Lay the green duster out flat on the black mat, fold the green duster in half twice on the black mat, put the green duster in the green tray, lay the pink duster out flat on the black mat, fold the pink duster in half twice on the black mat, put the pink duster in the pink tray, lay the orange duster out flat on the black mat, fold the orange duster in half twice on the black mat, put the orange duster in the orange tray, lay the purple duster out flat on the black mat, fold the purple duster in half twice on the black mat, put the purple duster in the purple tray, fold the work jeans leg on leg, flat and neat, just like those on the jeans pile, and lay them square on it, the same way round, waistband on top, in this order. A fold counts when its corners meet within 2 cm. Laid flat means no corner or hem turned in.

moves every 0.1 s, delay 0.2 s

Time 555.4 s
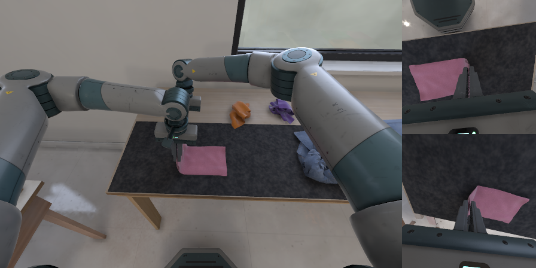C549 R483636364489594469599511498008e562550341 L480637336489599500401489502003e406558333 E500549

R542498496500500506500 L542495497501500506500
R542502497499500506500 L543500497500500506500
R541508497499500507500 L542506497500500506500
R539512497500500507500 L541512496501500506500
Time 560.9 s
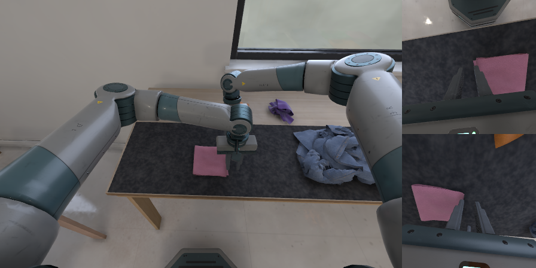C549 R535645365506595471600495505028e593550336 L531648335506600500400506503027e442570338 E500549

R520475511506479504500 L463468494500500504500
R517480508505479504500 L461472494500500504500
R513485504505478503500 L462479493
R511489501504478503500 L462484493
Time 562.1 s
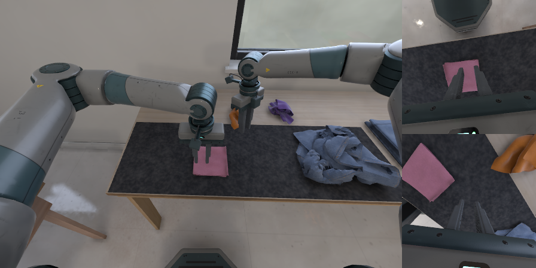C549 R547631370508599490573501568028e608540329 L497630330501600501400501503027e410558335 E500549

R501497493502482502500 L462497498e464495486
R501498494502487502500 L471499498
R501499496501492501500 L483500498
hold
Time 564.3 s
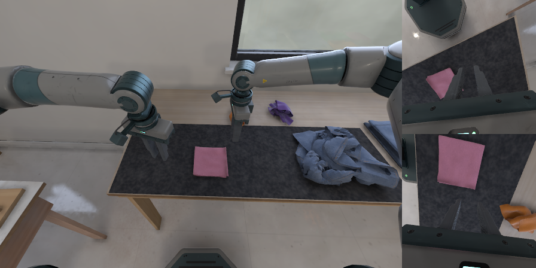C549 R533633362503600499492501600044e606543330 L463619327503600506406500534027e377550319 E500549

R478502491500475503500 L480484498502512499500
R478503491500475502500 L481484498503512498500
R479503492500474501500 L482484498503512498500
R480503491500474501500 L483485497503513498500
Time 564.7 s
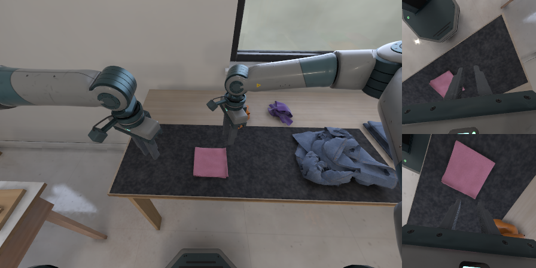C549 R525635360500600499465501593044e603544332 L457615327505600508411501546027e370548313 E500549

R481503491500474500500 L483485497503513498500
R481504491500475500500 L484485497502513498500
R481505492500475500500e482502507 L484485497502512498500
R480506492500475500500 L485485498503512498500
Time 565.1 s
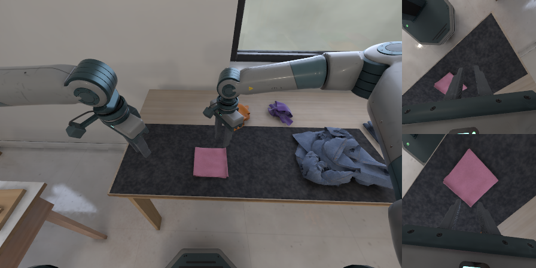C549 R519636357500600499440501580044e598546334 L451611326509599510419501558027e363547306 E500549

R480506492500474500500 L485485497503512498500
R479508492500474501500 L486485496503512497500
R479509493500474501500 L487485496503513497500
R479510494500475501500 L487485497503513497500
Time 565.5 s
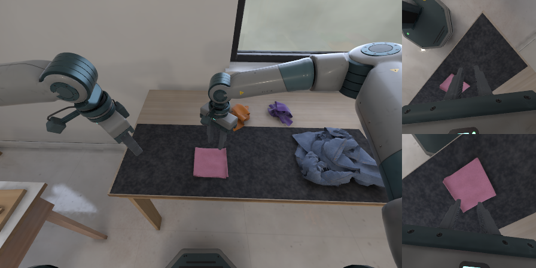C549 R512639355501600499420501560044e592547336 L446607326513598512427501569027e356546298 E500549

R479511494501475500500 L487486497502513498500
R478512494501474500500 L487486498502512498500
R477515493500474499500 L488486498502512498500
R476523493499475497500 L488486498503512498500
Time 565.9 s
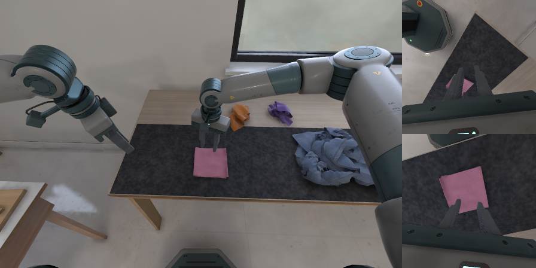C549 R505642353500600500406501535044e586550338 L442603325517598512438501578027e351546291 E500549

R476531493499477494500 L489487498503512498500
R478532494499481493500 L491490499503510498500
R482527495500486494500 L494492499502508498500
R489517497500491496500 L497495499
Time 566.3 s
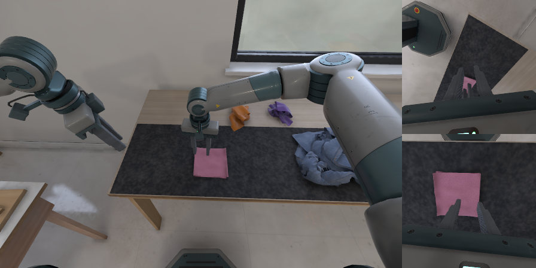C549 R498651351506600499401506510044e575555340 L438599325521597513448500586027e347545284 E500549

R495508498
hold
hold
hold
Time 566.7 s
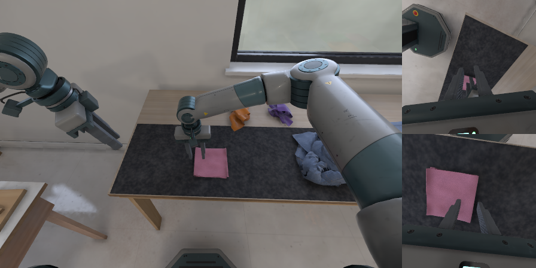C549 R495656350509600499400509502044e569558341 L437598325523596513452500588027e346546282 E500549

hold
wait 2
R502499499 L503499499
R503499499
hold
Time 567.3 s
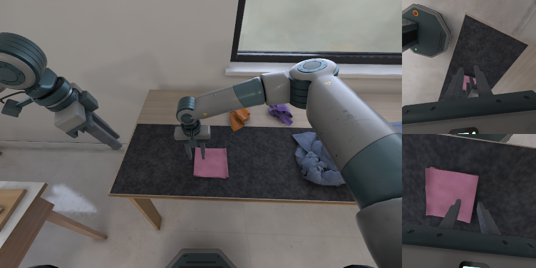C549 R495656350509600499400509502044e569558341 L437598325523596513452500588027e346546282 E500549

hold
hold
hold
R501502499
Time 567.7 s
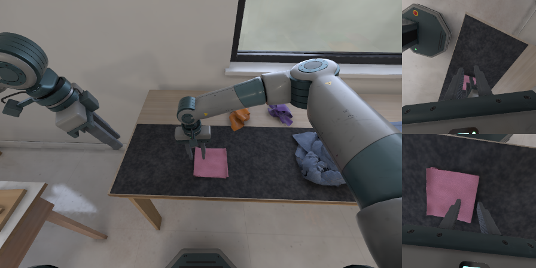C549 R495656350509600499400509502044e569558341 L438598325523596513452500588027e346546283 E500549

R501505499
R502510499
R503514499
R502516499
R501516499
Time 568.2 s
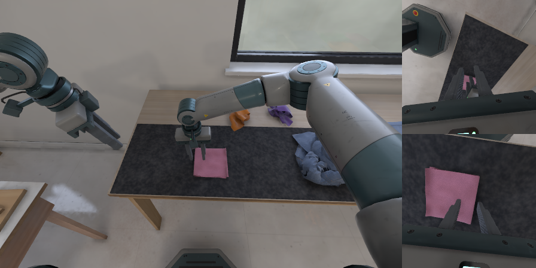C549 R496658350510600499400510502044e569560341 L438598325523596513452500588027e346546283 E500549

R501514499
R501511499
R501506499
hold
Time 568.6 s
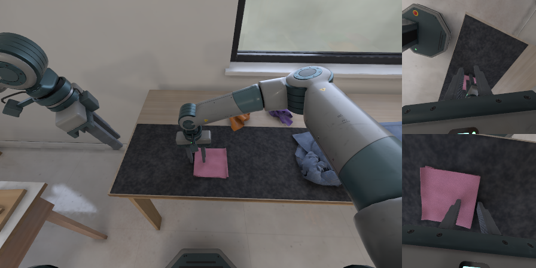C549 R496663350509600499400510502044e568563340 L438598325523596513452500588027e346546283 E500549

hold
R503500499500500500491
R505500499
hold
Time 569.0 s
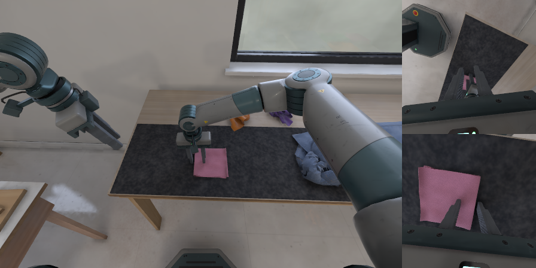C549 R496664350509600499400509502034e568563340 L438598325523596513452500588027e346546283 E500549

hold
hold
hold
hold
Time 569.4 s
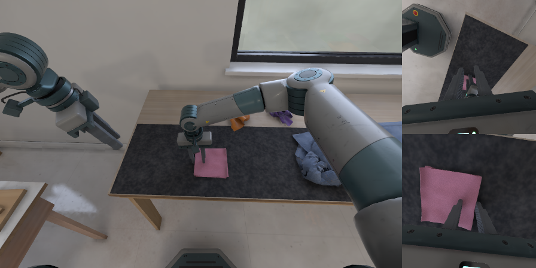C549 R497664350509600499400509502035e569563340 L438598325523596513452500588027e347546283 E500549

hold
hold
R503500499500500500465
R504500499
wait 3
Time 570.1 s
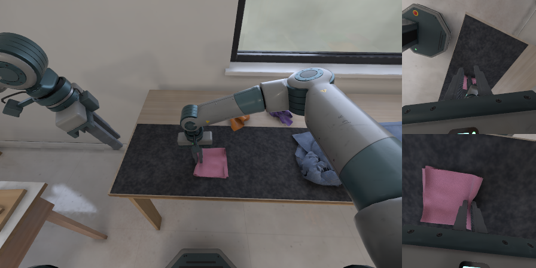C549 R497664350509600499400509502010e570563340 L438598325523596513452500588027e347546283 E500549

hold
R504500499500500500514
R506500499500500500511
R508500499
R508500498
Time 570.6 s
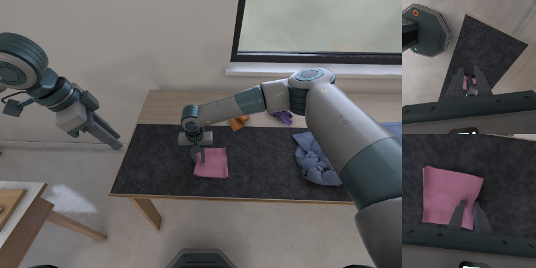C549 R498664350509600499400509502021e571563340 L438598325523596513452500588027e347546283 E500549

R509500498
R509500499
R507500499
hold
